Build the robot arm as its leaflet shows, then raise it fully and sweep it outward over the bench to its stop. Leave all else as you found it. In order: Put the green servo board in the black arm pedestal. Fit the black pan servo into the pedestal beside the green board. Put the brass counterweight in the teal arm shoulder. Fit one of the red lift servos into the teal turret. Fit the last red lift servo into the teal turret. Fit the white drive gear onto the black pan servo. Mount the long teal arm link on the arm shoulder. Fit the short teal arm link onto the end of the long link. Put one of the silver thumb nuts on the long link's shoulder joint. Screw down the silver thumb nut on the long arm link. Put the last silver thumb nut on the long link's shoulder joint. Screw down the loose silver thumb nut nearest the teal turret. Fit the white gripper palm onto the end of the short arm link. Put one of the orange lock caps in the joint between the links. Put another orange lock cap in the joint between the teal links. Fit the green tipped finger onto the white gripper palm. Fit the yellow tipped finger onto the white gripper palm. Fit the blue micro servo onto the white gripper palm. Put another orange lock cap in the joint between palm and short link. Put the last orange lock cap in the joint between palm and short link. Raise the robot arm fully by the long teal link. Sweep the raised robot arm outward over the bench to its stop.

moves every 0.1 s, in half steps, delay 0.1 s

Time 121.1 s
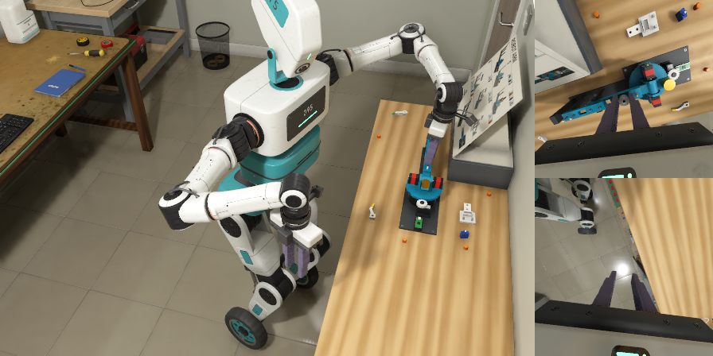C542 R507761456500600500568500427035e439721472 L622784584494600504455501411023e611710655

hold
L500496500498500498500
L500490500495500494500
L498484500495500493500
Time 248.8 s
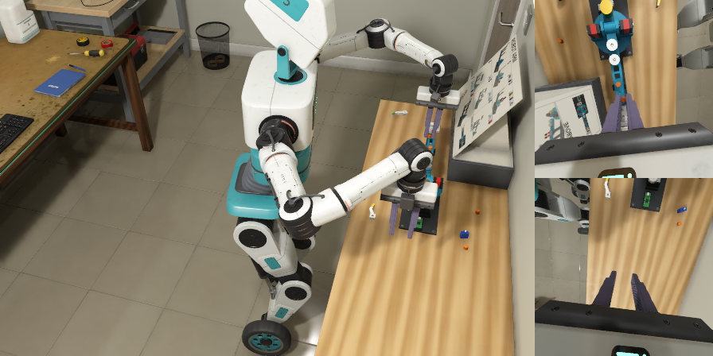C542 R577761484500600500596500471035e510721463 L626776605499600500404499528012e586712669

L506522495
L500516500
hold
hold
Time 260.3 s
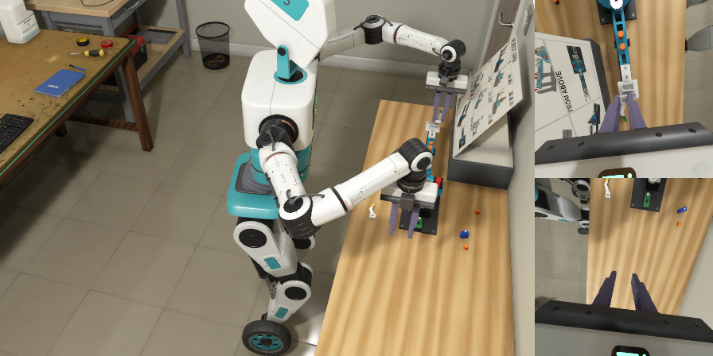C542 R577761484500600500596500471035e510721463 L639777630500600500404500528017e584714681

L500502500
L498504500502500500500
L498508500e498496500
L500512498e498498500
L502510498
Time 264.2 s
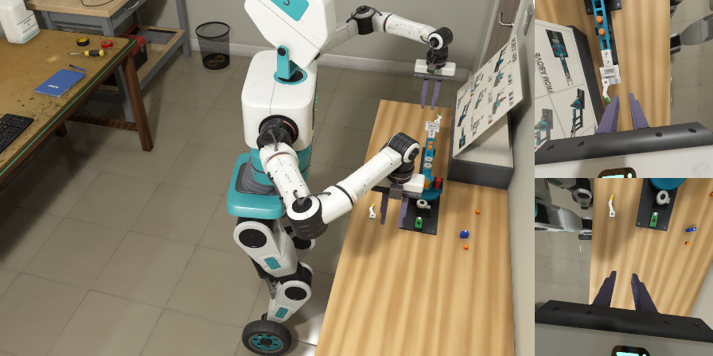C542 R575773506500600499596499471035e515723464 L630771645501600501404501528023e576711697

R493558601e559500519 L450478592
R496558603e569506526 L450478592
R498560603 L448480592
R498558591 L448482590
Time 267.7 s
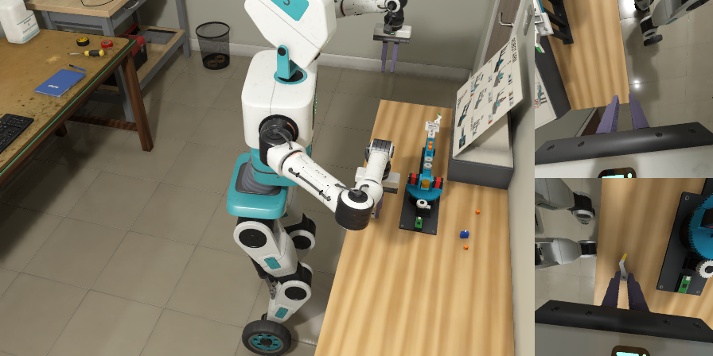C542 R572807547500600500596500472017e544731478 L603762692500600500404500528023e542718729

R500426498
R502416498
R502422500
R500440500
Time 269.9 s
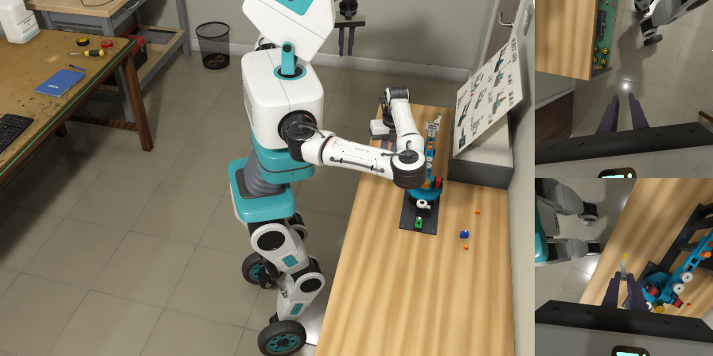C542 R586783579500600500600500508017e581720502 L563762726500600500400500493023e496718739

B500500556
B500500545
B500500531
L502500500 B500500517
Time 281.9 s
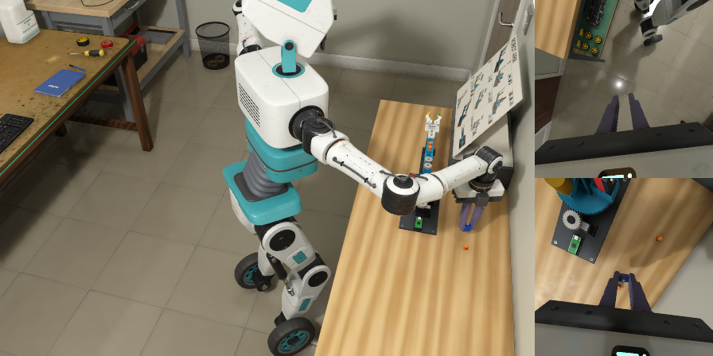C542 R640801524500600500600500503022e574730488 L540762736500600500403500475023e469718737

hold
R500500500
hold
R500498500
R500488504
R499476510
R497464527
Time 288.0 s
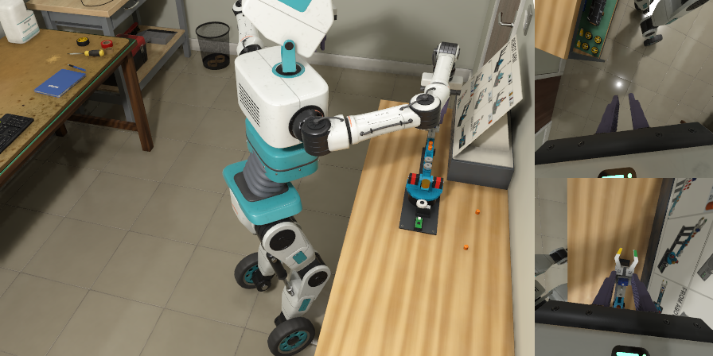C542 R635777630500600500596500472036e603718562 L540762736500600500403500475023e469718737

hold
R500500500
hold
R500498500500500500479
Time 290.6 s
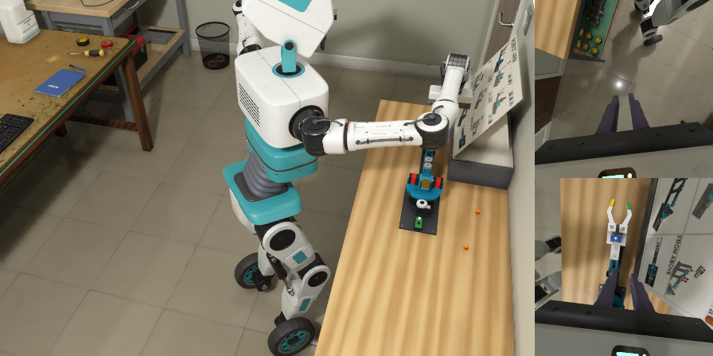C542 R635773601502600501596499472030e602717533 L540762736500600500403500475023e469718737

R508522380
R513524384
R518526389
R528532394
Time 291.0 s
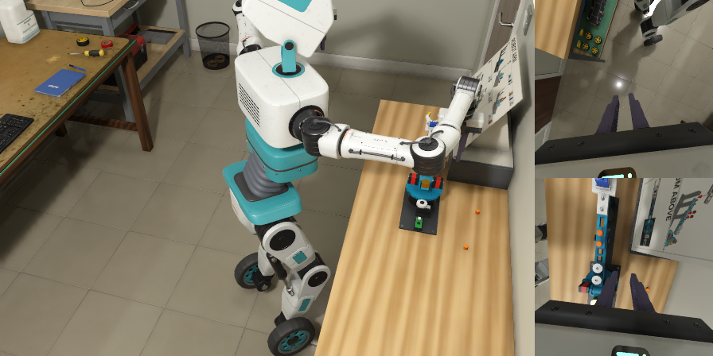C542 R637778575501600501596499472030e594721513 L540762736500600500403500475023e469718737

R539540401496502500500
R553550419e493510489
R561560439e505508506
R560560465500500500500e516516520
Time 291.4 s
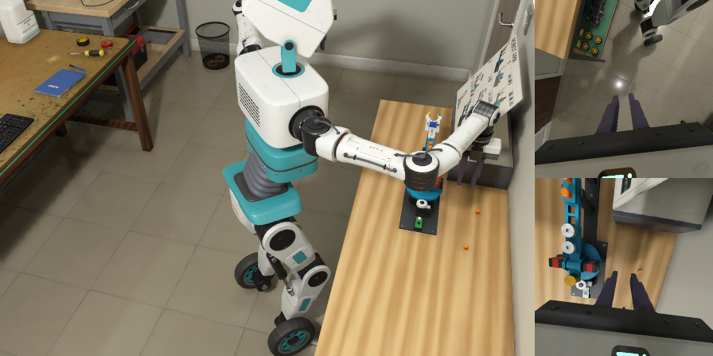C542 R646787554500600500596500472030e589725504 L540762736500600500403500475023e469718737

R551558486e522518530
R534550498
R519538504
R509524505
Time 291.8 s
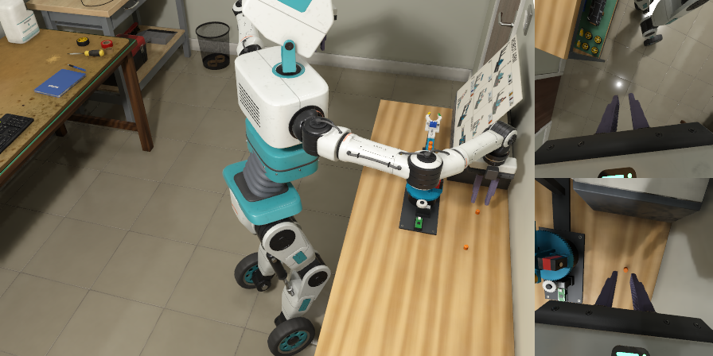C542 R657799549499600500596501472030e593728509 L540762736500600500403500475023e469718737

R502514502
R500506502
hold
hold
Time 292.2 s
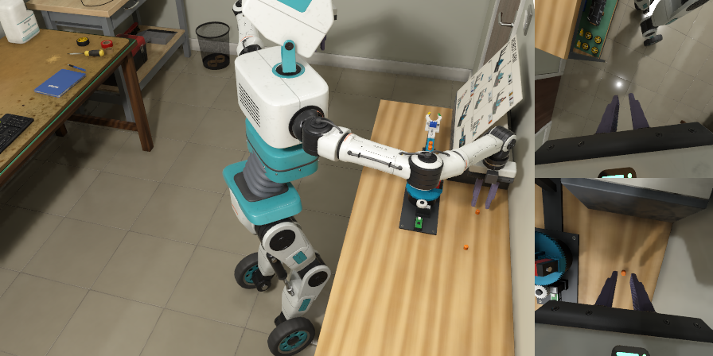C542 R658803549500600500596500472030e594730510 L540762736500600500403500475023e469718737

hold
R498514500
R498528498
R498534498
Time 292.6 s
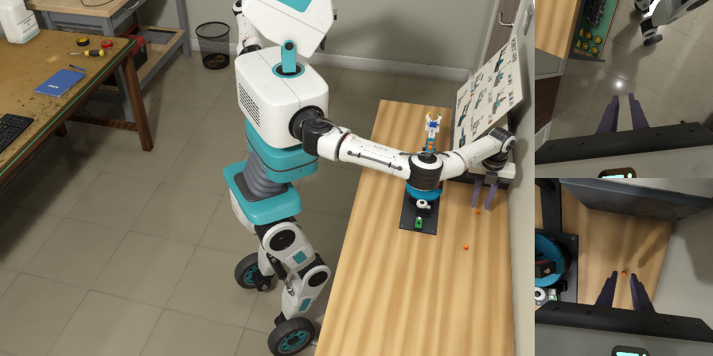C542 R657805550500600500596500472030e593730510 L540762736500600500403500475023e469718737

R500530500
R500522502
R502512500
hold
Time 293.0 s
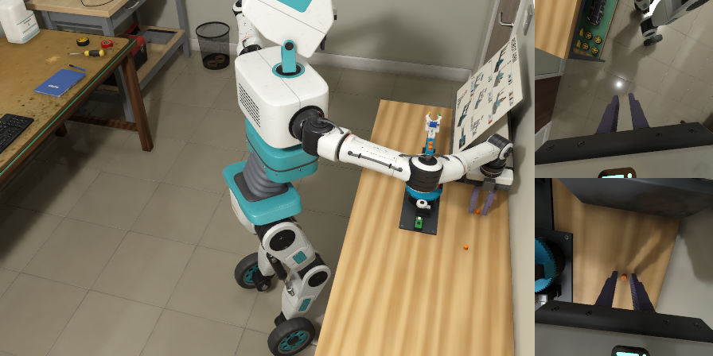C542 R657811550500600500596500472030e594732511 L540762736500600500403500475023e469718737

hold
hold
R500500502500500500470
hold
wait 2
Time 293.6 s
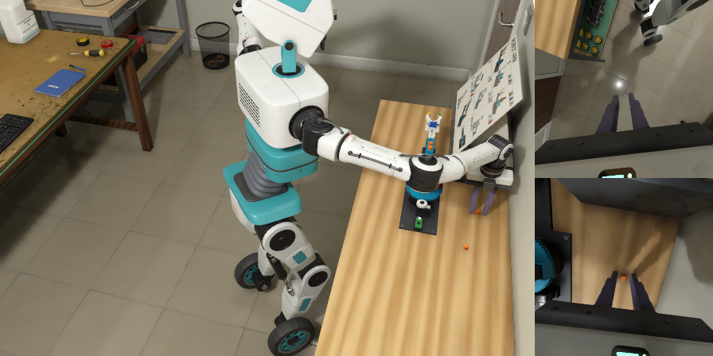C542 R658811550500600500596500472030e594733511 L540762736500600500403500475023e469718737

hold
hold
R498494500
R498482500
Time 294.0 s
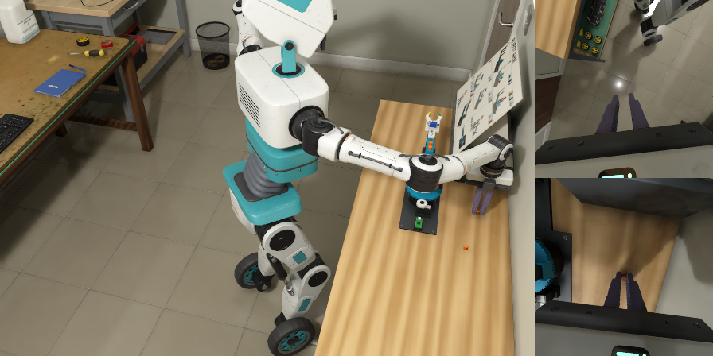C542 R657811550500600500596500472012e594733511 L540762736500600500403500475023e469718737

R500470500
R502464500
R500470500
R500480500
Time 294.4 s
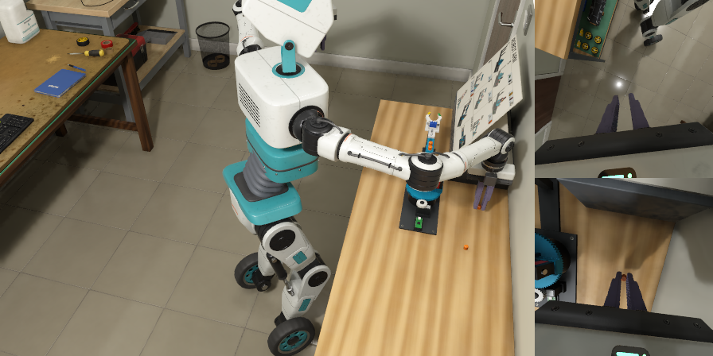C542 R657805550500600500596500472012e593731510 L540762736500600500403500475023e469718737

R500488500
hold
hold
hold
R494490497
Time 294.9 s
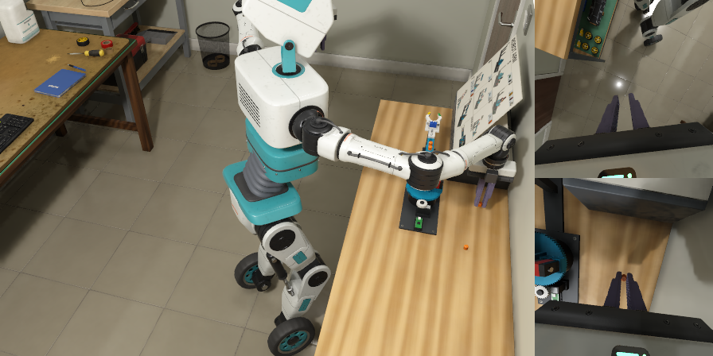C542 R657803550500600500596500472012e593730510 L540762736500600500403500475023e469718737

R483478496
R468466500
R453458509
R441448529
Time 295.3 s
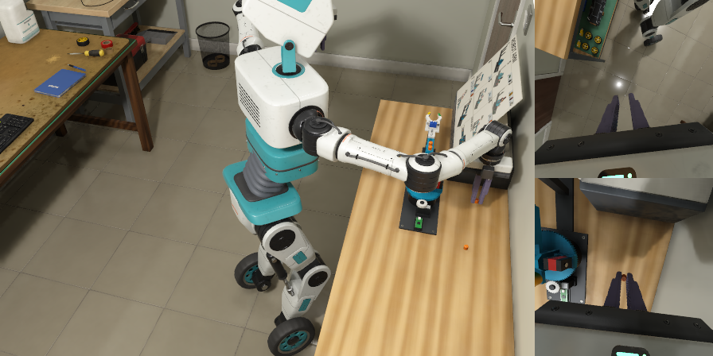C542 R652797550501600500596499471012e591728507 L540762736500600500403500475023e469718737

R436440554
R442442577
R454448594e524476535
R465458603e534472554
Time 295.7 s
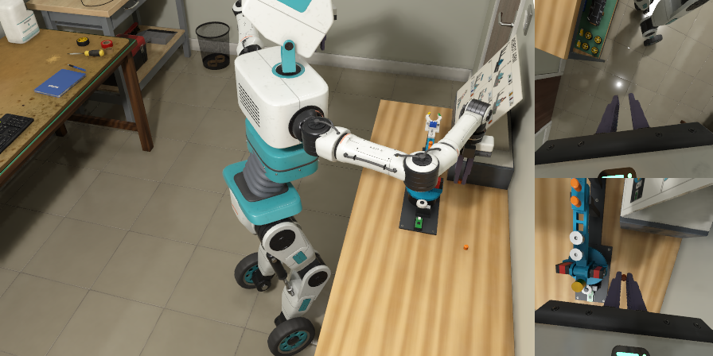C542 R639785562501600500596499471012e589725504 L540762736500600500403500475023e469718737

R472466608
R479470613
R485470616
R487478616
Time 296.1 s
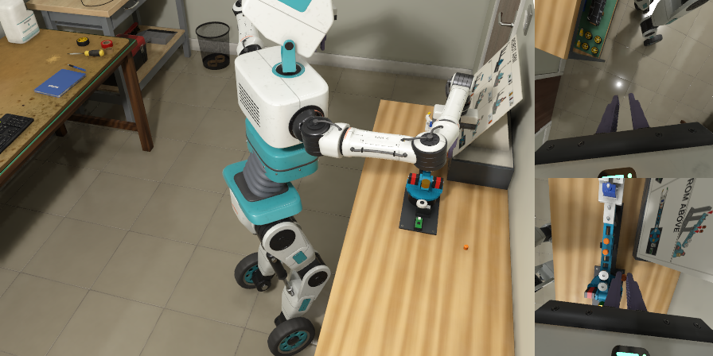C542 R634777586500600500596500471012e597720518 L540762736500600500403500475023e469718737

R487486614
R491494600
R495500581
R498510555
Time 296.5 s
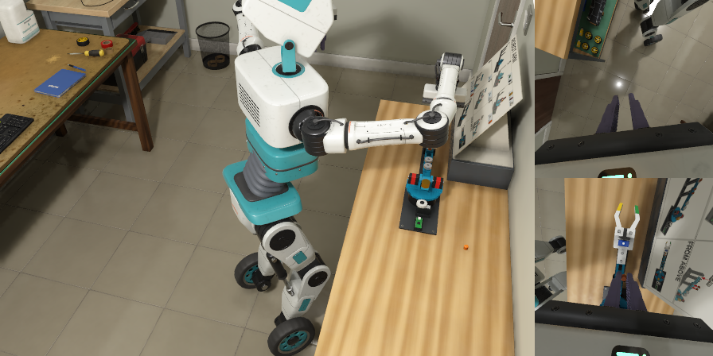C542 R631774609500600499596500471012e603717539 L540762736500600500403500475023e469718737

R500518532502498498500
R499516512
R498512502
R500506500
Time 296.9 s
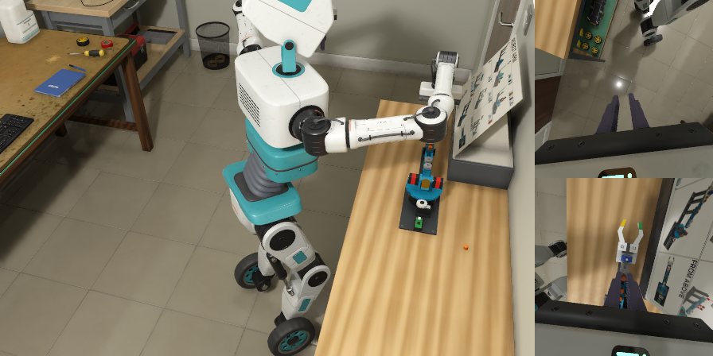C542 R630777615501600500596499472012e604718546 L540762736500600500403500475023e469718737

hold
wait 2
R500502500
R500504500
R500508500500500502500
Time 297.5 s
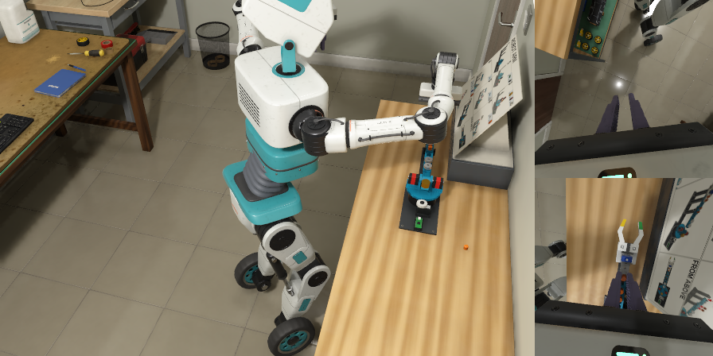C542 R631778616501600500596499472012e604719545 L540762736500600500403500475023e469718737

R500510500
R500510500
R500508500
hold
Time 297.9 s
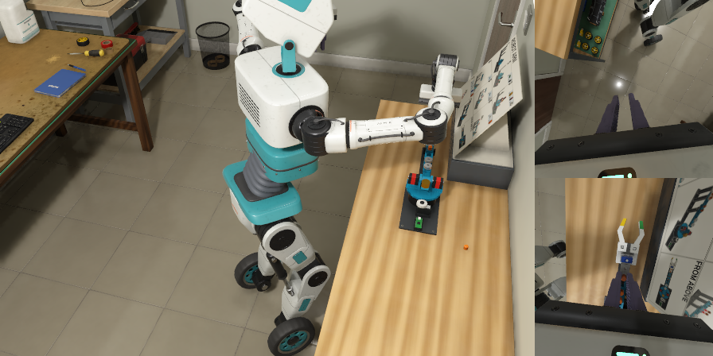C542 R631780616500600500596500472012e604720545 L540762736500600500403500475023e469718737

R500502500
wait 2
R500502500
R500504500
R500508500
R500514500
R500516500
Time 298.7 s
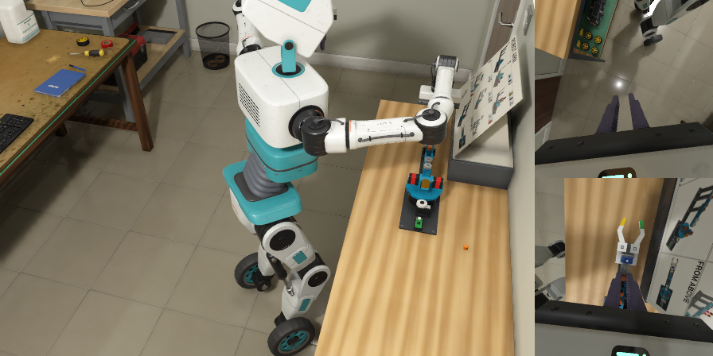C542 R631781616500600500596500472012e604720545 L540761736500600500403500475023e469718737

R500518500
hold
hold
R500508500
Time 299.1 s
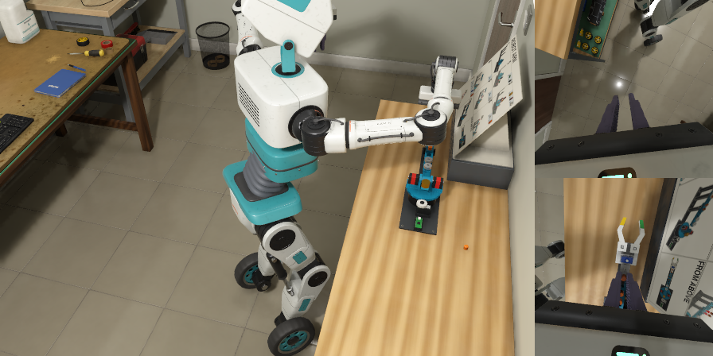C542 R631781615500600500596500472012e604720545 L540761736500600500403500475023e469718737

R500500500
R500498500
R500496502
hold
hold
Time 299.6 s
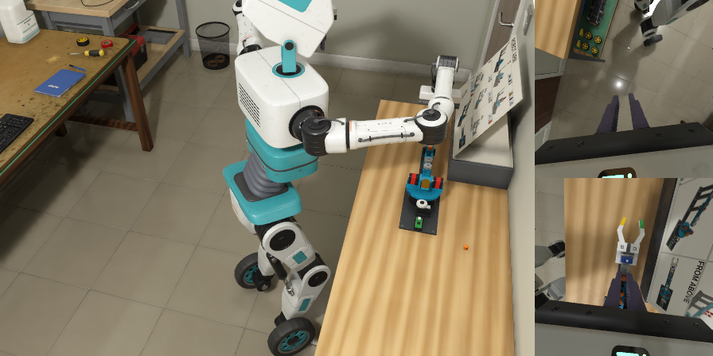C542 R631781615500600500596500472012e604720545 L540762736500600500403500475023e469718737

R500496502500500500518
hold
hold
R500500500
R500500498
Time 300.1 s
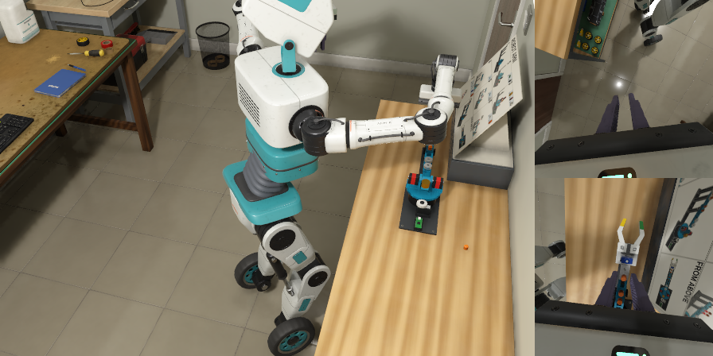C542 R631780616500600500596500472030e604720546 L540762736500600500403500475023e469718737

R500488498
R501474494
R501472474
R502476445e493484453
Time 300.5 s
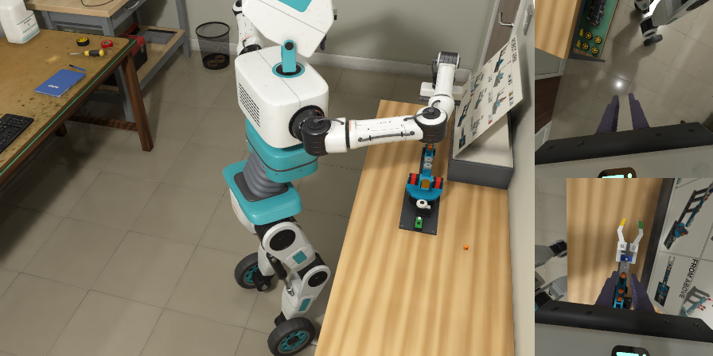C542 R631777614500600500596500472030e604719545 L540762736500600500403500475023e469718737

R504486413500500500500
R506496391
R504506381
R504508381
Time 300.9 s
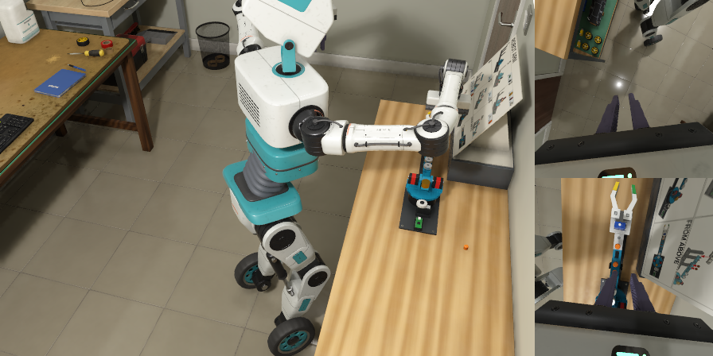C542 R632774594500600500596500472030e601717530 L540762736500600500403500475023e469718737

R507514382
R509518382
R509522382
R509524384
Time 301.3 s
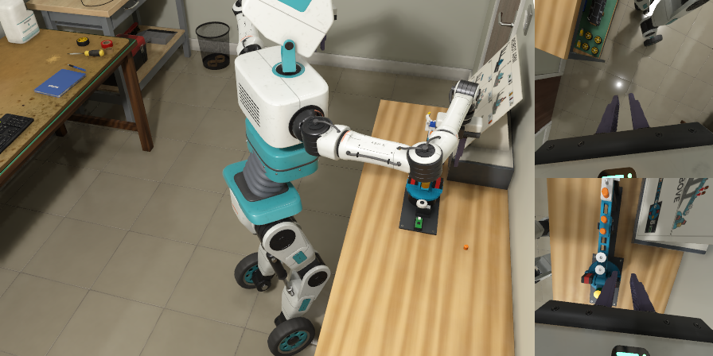C542 R634778568500600501596500472030e592721509 L540762736500600500403500475023e469718737

R507524384
R509526386498502500500
R509530386
R507536386
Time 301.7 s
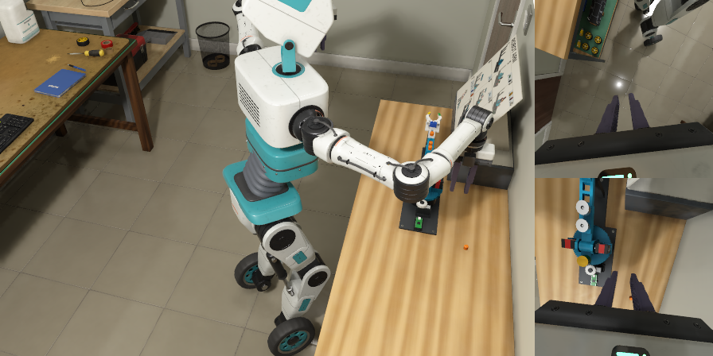C542 R636783543500600500596500471030e581725495 L540762736500600500403500475023e469718737

R507542388
R506546397
R504548413
R503548435
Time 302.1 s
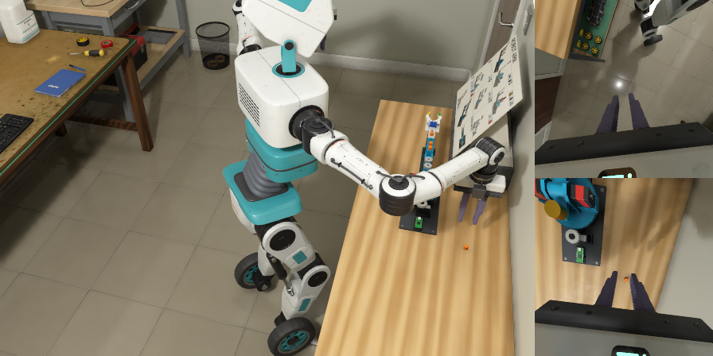C542 R638793520500600500596500471030e572728487 L540762736500600500403500475023e469718737

R502544464
R500538484
R500526496
R500514500
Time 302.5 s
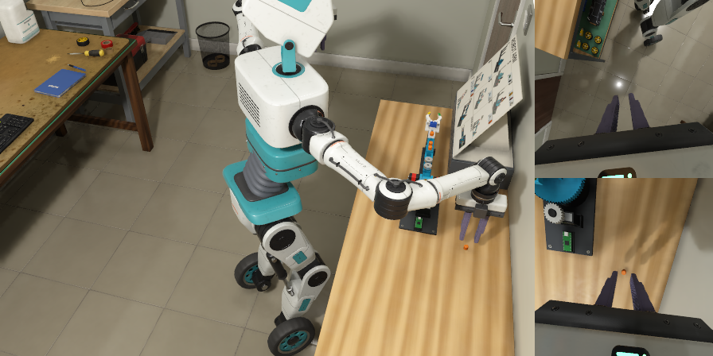C542 R638802513500600500596500471030e569730485 L540762736500600500403500475023e469718737

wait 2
R500500502
hold
R500502500
R500516500
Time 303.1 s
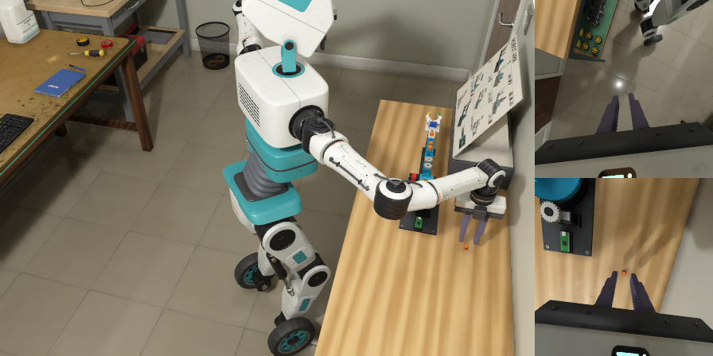C542 R638803513500600500596500471030e569730485 L540762736500600500403500475023e469718737

R500530500
R500534500
R500530498
R502520500
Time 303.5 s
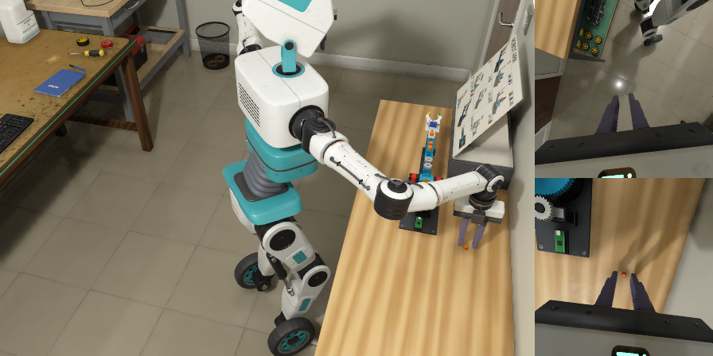C542 R638808513500600500596500471030e569731485 L540762736500600500403500475023e469718737

R502512500
R500506500
hold
hold
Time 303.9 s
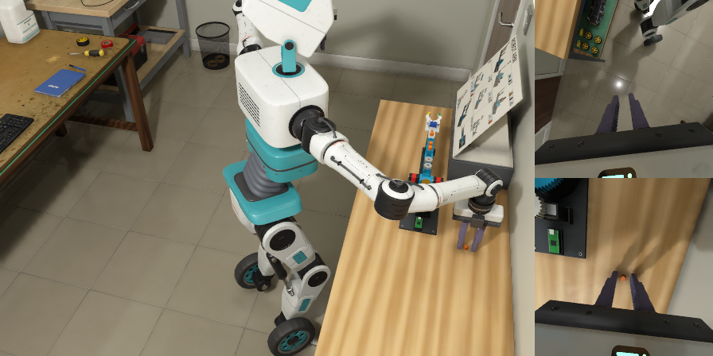C542 R638811513500600500596500471030e570731485 L540762736500600500403500475023e469718737

hold
R500500500500500500470
hold
hold
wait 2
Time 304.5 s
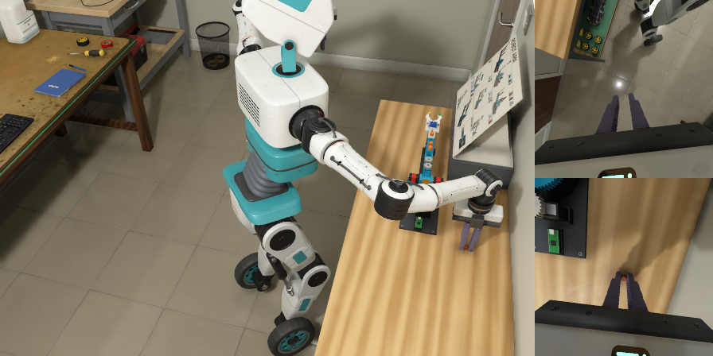C542 R638811513500600500596500471013e569731485 L540762736500600500403500475023e469718737

hold
R500492500
R500480500
R500472500
R500466500
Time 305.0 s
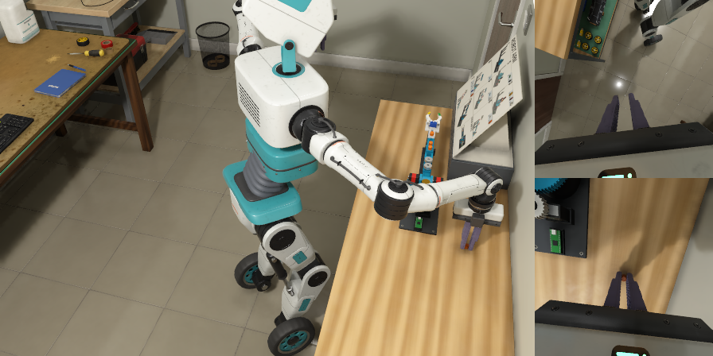C542 R638809513500600500596500471012e569731485 L540762736500600500403500475023e469718737

R500470500
R500478500
R500488500
hold
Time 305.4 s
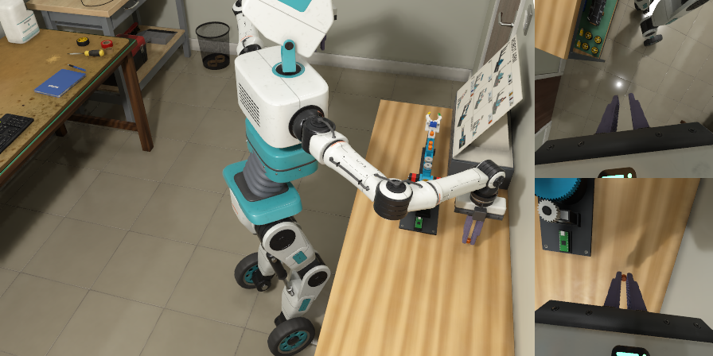C542 R638803513500600500596500471012e569730485 L540762736500600500403500475023e469718737

R500500500
hold
hold
R499490510
R499480522
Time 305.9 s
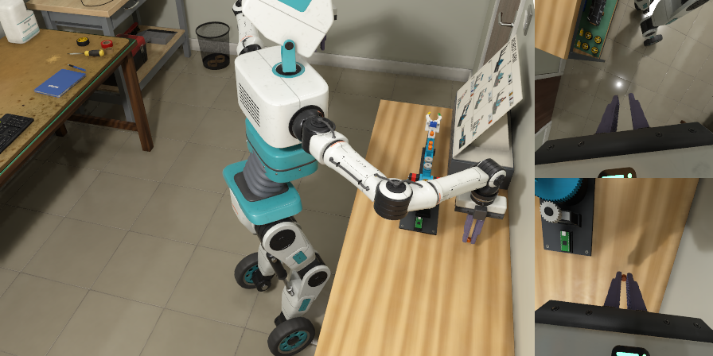C542 R638803513500600500596500471012e569730485 L540762736500600500403500475023e469718737

R498474538
R496470557
R495464583
R496460603
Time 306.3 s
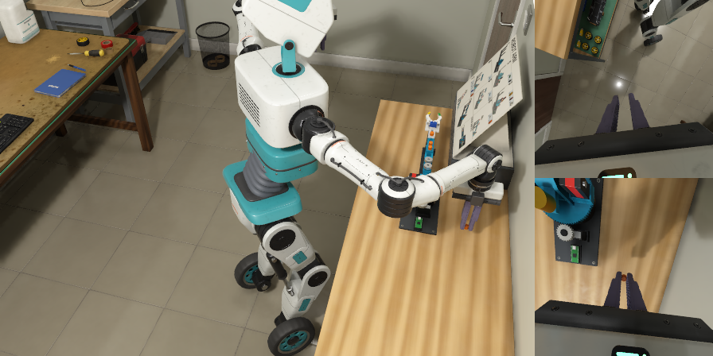C542 R637796523500600500596500471012e571730486 L540762736500600500403500475023e469718737

R497460611
R497464613
R495466613502498500500
R493468614e551482557
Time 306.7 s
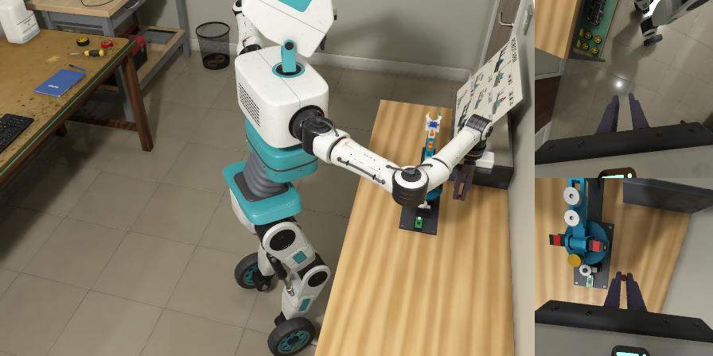C542 R636788547500600499596500471012e581729494 L540762736500600500403500475023e469718737

R495466615e554482564
R497466615e553484572
R497470615
R497472613
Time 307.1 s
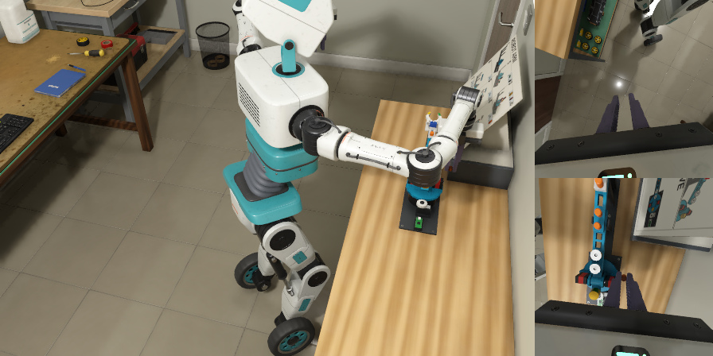C542 R635781573500600499596500472012e592725509 L540762736500600500403500475023e469718737

R493472616
R491474616
R493478616
R497482613
